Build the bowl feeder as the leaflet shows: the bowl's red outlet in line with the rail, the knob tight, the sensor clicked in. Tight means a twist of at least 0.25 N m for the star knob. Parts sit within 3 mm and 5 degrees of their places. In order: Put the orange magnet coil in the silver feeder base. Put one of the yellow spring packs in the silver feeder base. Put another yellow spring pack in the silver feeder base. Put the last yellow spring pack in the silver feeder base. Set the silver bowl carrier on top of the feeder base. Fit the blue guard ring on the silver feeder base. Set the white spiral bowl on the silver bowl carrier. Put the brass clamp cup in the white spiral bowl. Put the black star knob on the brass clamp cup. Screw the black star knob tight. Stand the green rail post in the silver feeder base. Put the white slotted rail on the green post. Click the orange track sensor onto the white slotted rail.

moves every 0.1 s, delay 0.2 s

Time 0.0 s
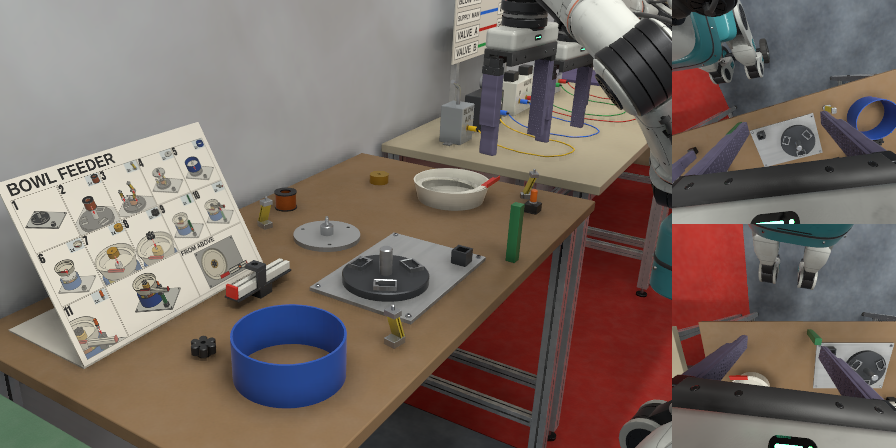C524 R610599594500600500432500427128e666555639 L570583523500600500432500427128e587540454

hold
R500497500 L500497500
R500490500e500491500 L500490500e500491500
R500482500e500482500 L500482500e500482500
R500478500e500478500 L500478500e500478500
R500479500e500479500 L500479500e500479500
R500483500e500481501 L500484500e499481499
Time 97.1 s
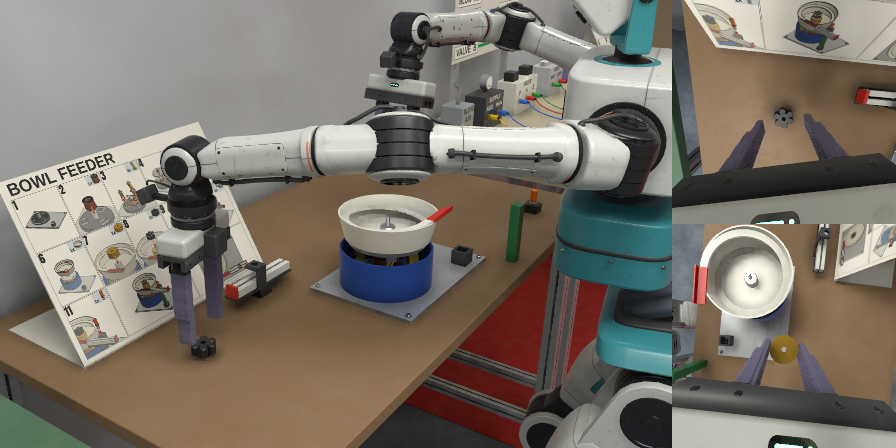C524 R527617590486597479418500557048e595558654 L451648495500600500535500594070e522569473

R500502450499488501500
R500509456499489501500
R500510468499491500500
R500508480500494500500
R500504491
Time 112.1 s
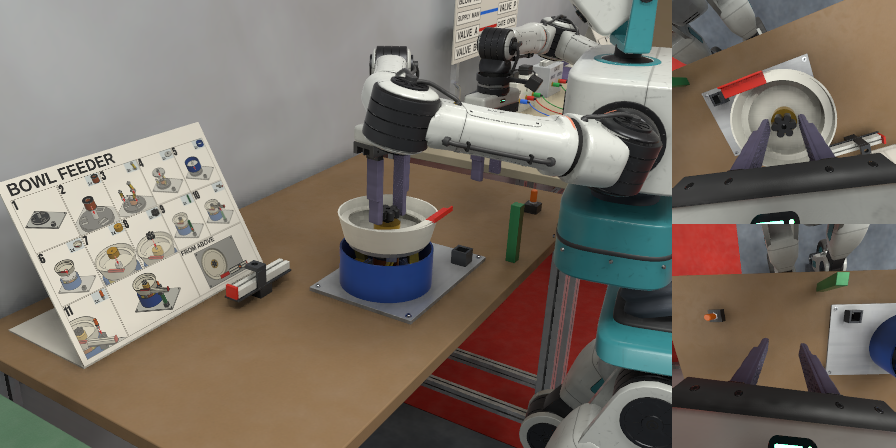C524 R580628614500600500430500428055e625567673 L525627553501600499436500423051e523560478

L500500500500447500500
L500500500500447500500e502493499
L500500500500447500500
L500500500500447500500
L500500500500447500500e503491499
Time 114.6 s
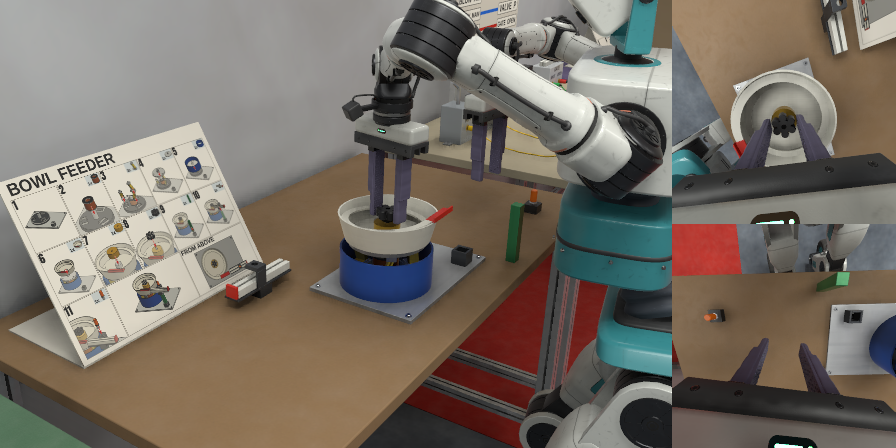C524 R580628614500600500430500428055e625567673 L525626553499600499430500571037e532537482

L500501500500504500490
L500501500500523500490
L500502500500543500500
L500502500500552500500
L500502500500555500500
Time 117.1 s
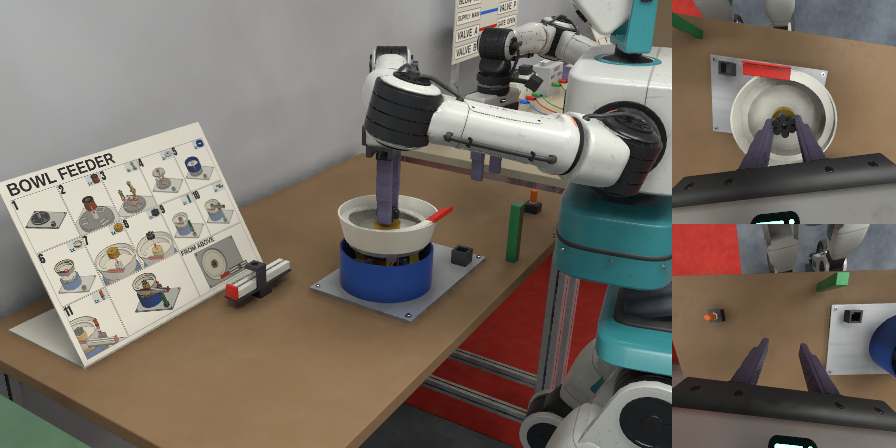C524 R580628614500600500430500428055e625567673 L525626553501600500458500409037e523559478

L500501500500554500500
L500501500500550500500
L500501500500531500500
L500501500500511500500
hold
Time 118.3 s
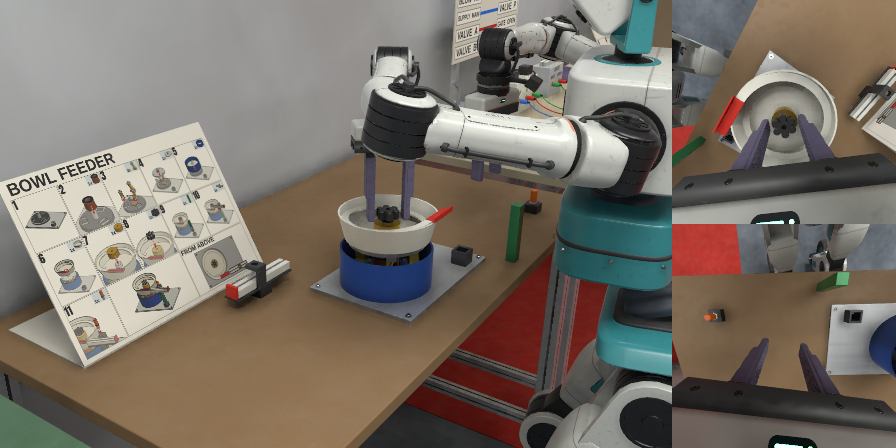C524 R580628614500600500430500428055e625567673 L525627553500600499401500486051e522563479

L500499500500458500500
L500500500500449500500
L500500500500447500500e502493500
L500500500500447500500
L500500500500447500500
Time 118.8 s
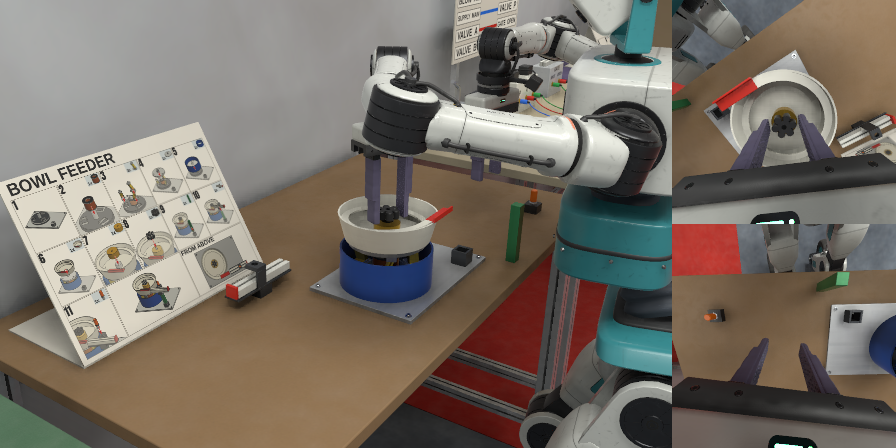C524 R580628614500600500430500428055e625567673 L525627553500600499422500438051e523561478

L500500500500447500500e502492499
L500500500500447500500
L500499501500447500500
L500500501500447500500
L500500500500447500500e503491499
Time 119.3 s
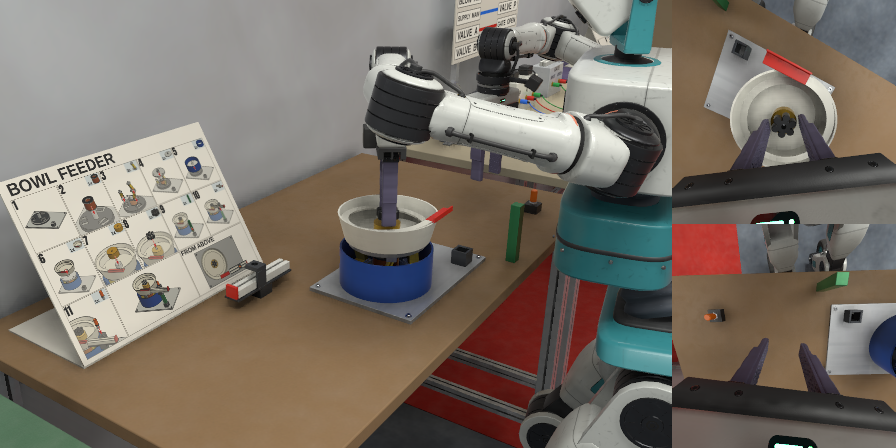C524 R580628614500600500430500429055e625567673 L525627553501600500511499401051e524557478

L500500500500448500500
L500500500501448500500
L500500500500447500500
L500500500500447500500e503491500
L500500500500447500500
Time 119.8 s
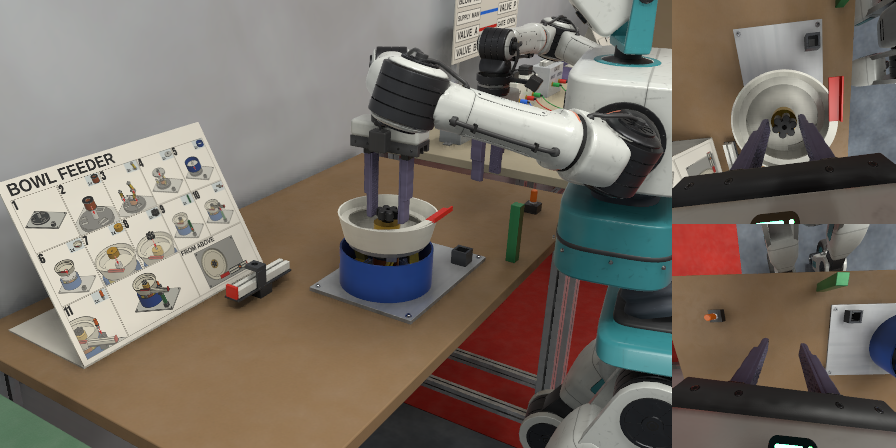C524 R580628614500600500430500428055e625567673 L525627553501600501590500456051e525553478

L500500500500447500500
L500500500500447500500
L500500500500447500500e504489502
L500500500500447500500
L500500500500447500500
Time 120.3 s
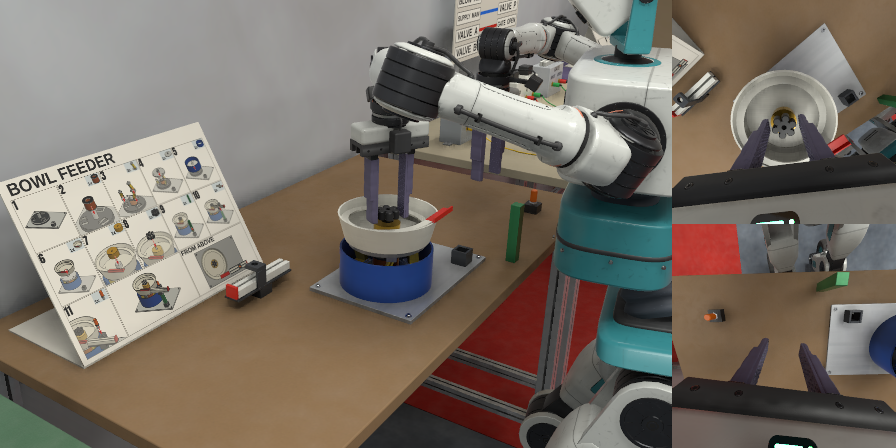C524 R580628614500600500430500428055e625567673 L525627553500600501585499553051e526549478

L500500500500447500500
L500500500500448500500e506487504
L500500500499448500500
L500499500499447500500
L500500500500450500460
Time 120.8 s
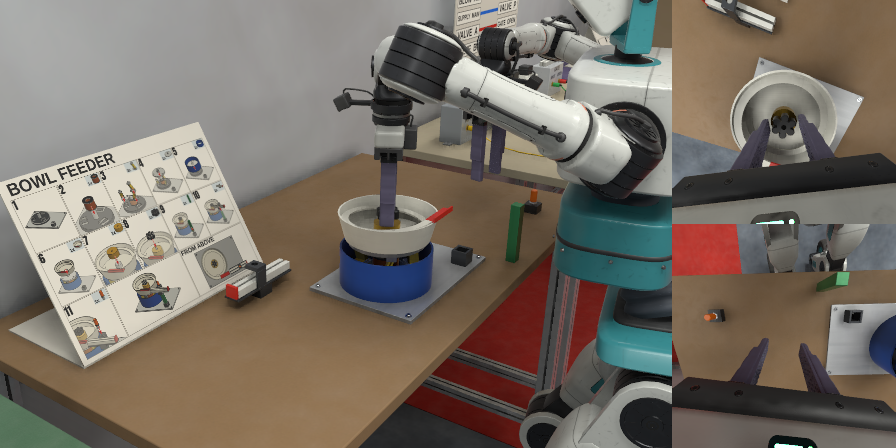C524 R580628614500600500430500428055e625567673 L525627553500600501501499600051e529543479

L500500500500469500460
L500500499500490500460
L500500500500499500460
L500500500500500500490
L500500500500500500490
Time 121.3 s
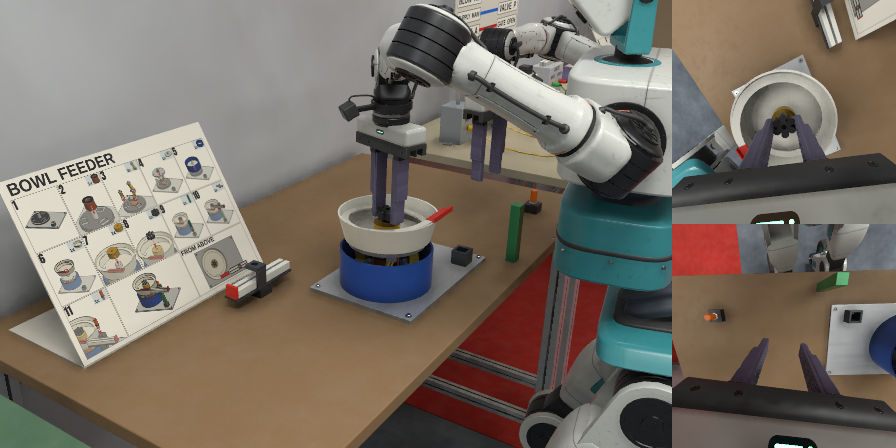C524 R580628614500600500430500428055e625567673 L525627553500600500438500579037e531539481

L500500500500504500490
L500500500500523500500
L500501500500543500500
L500501500500551500500e496508497
L500501500500552500500
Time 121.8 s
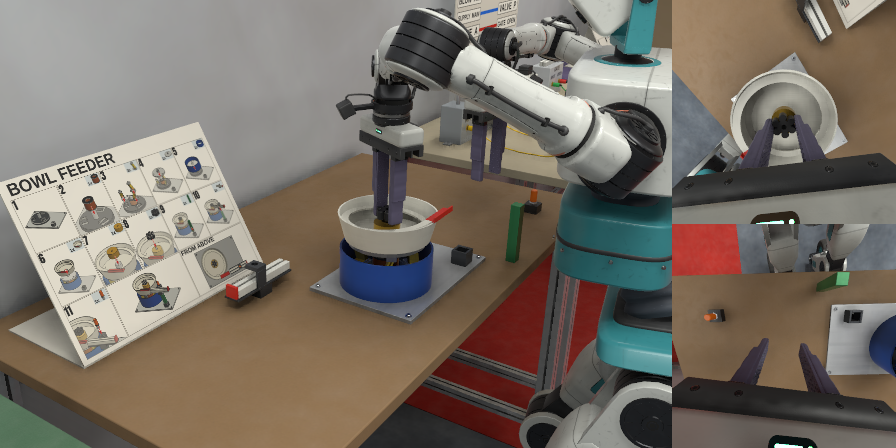C524 R580628614500600500430500428055e625567673 L525627553499600500459500591037e530540481

L500501500500553500500
L500501500501553500500
L500501501501553500500
L500500501500553500500e497508498
L500500501500553500500
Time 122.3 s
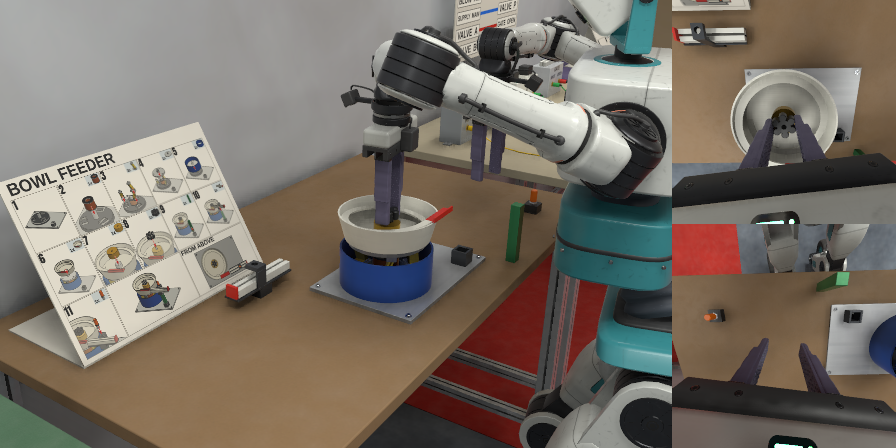C524 R580628614500600500430500428055e625567673 L525627553499600500554500584037e528546479

L500500501501553500500
L500500500501553499500
L500500500500553500500e497507499
L500500500500553500500
L500500500500553499500
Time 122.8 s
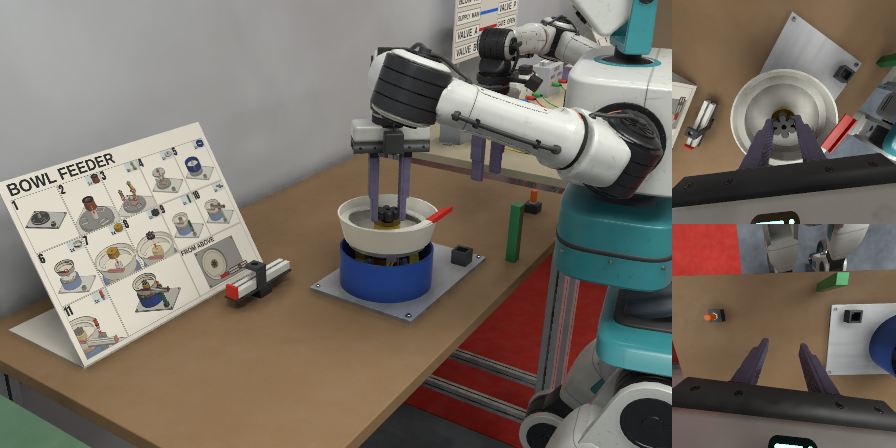C524 R580628614500600500430500429055e625567673 L525627553500600501600500499037e526551478

L500500500500553499500e498507500
L501500500500553499500
L501500500500553499500
L501500500500553499500
L501500500500553499500e498506502
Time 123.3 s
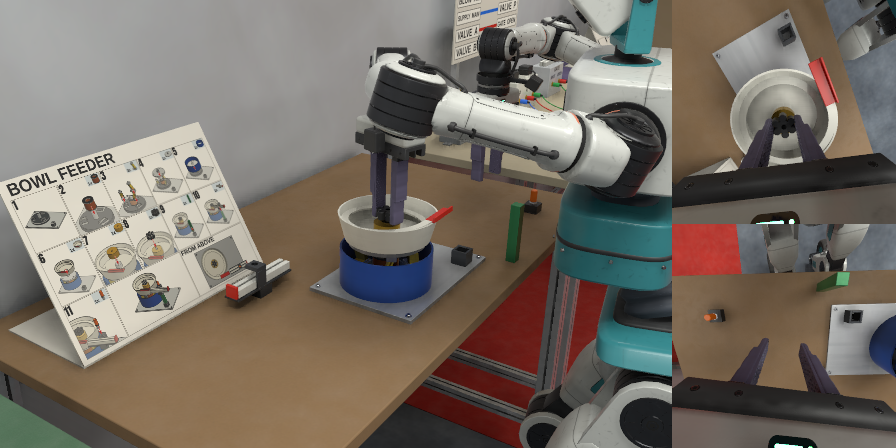C524 R580628614500600500430500428055e625567673 L525627553501600500553500415037e524555478

L500500500500553499500
L500500500500553500500
L500500500500553500500e499504502
L500500500499553500500
L500500500499553500500
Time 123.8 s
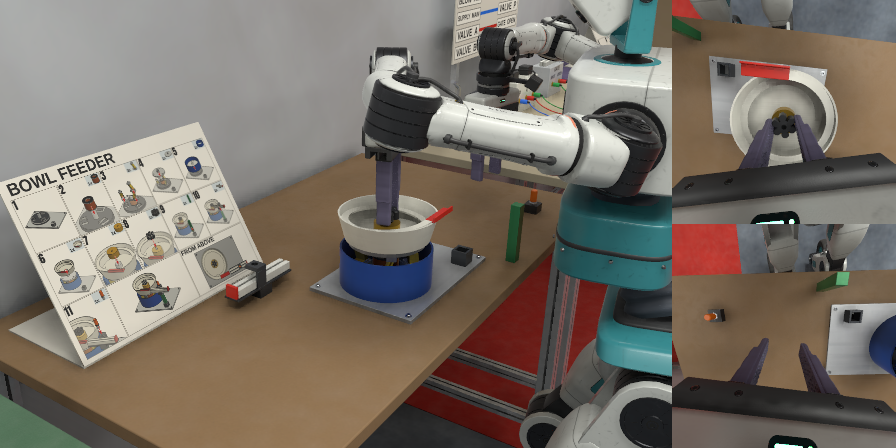C524 R580628614500600500430500428055e625567673 L525627553501600500457500410037e523559478

L500500500500553500500
L500500500500549500500e499504501
L500500500499531500500
hold
hold
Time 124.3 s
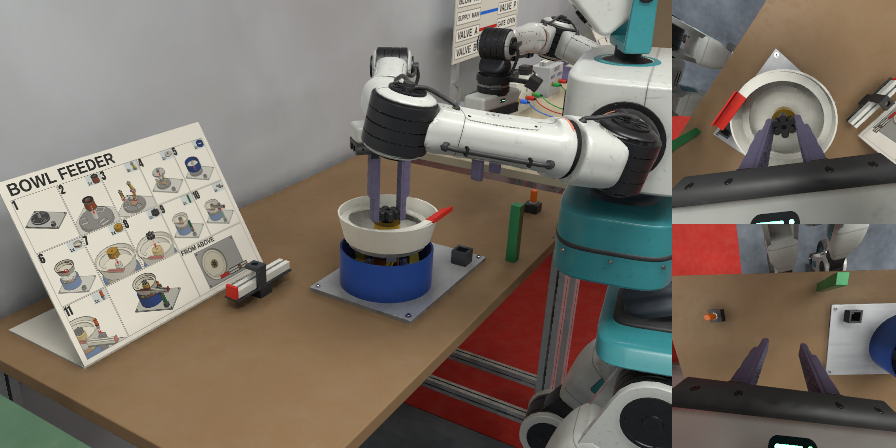C524 R580628614500600500430500428055e625567673 L525627553500600499402500482037e523562478

hold
L500500500500500500514
hold
hold
hold
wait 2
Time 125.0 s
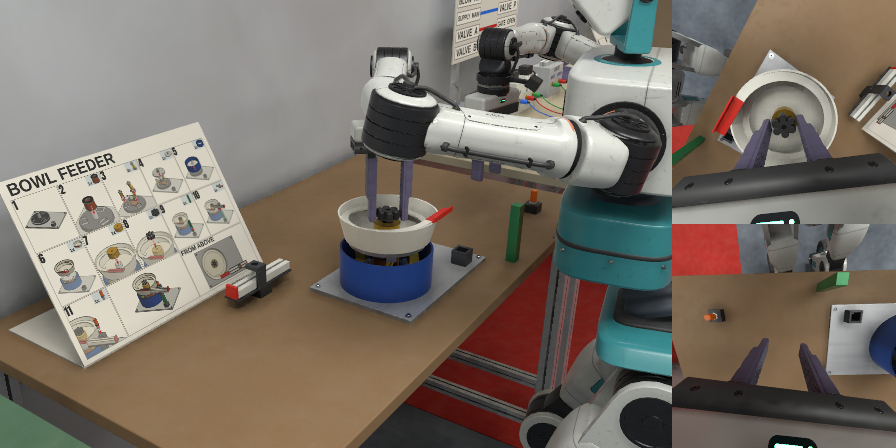C524 R580628614500600500430500428055e625567673 L525627553500600499401500486051e522562478

L500500499499488500500
L500500500500467500500
L500500500500452500500e502492499
L500500500500447500500
L501499501500447500500
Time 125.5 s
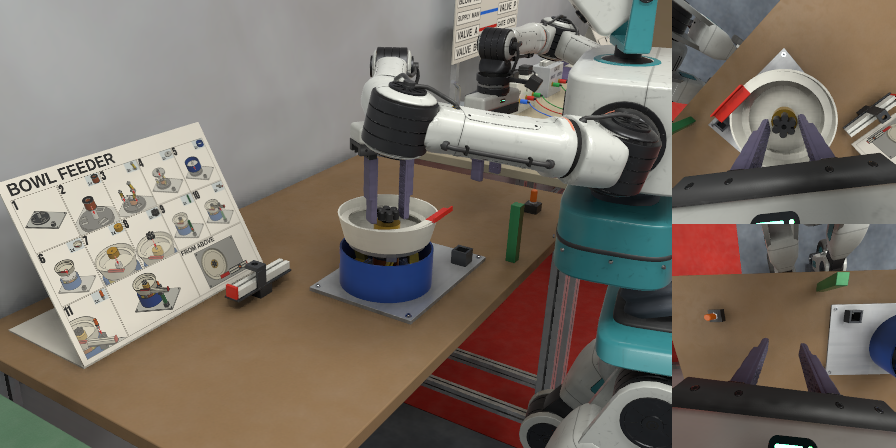C524 R580628614500600500430500428055e625567673 L525627553500600499411500454051e523562479

L500500500500447500500
L500500500500447500500
L500500500500447500500e502492499
L500500500500447500500
L500500500500447500500
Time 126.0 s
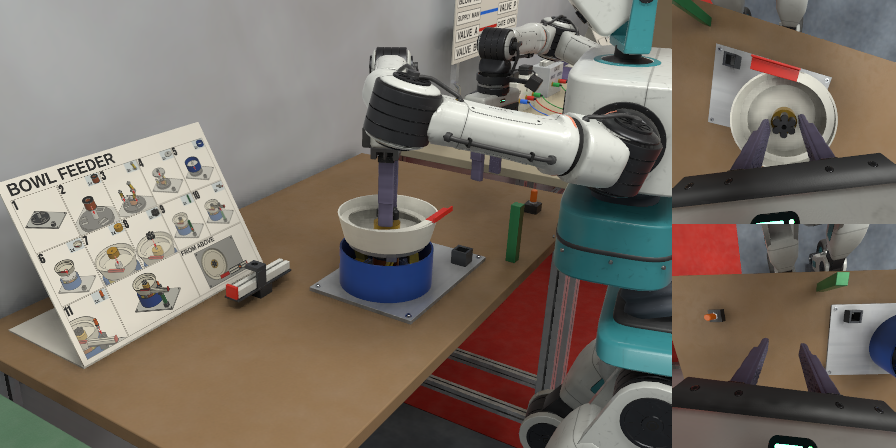C524 R580628614500600500430500428055e625567673 L525627553501600499491500400051e523559478

L500500500500447500500
L500499500500448500500e503491499
L500500500500448500500
L500500500501447500500
L500500500500447500500
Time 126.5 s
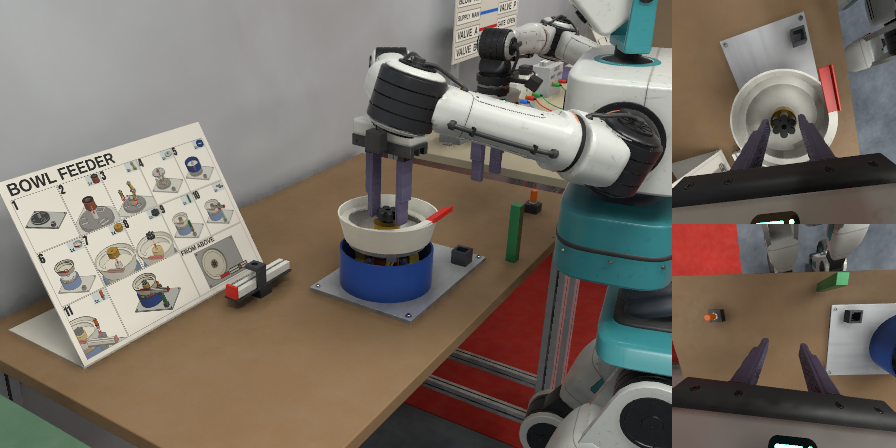C524 R580628614500600500430500428055e625567673 L525627553501600500579499439051e524555478

L500500500500447500500e503490501
L500500501500447500500
L500500500500447500500
L500500500500447500500e504490501
L500500500500447500500
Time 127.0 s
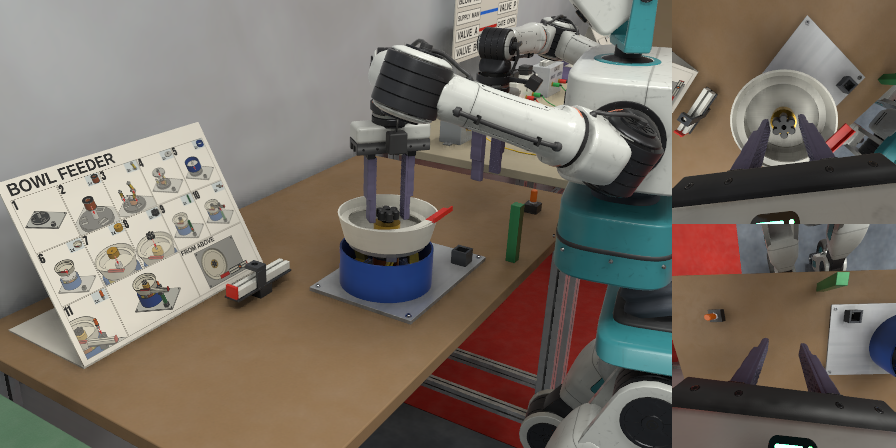C524 R580628614500600500430500428055e625567673 L525627553500600501594499535051e526550478

L500499500500447500500
L500500500500448500500
L500500500500448500500e505488504
L500500500499447500500
L500500500499447500500
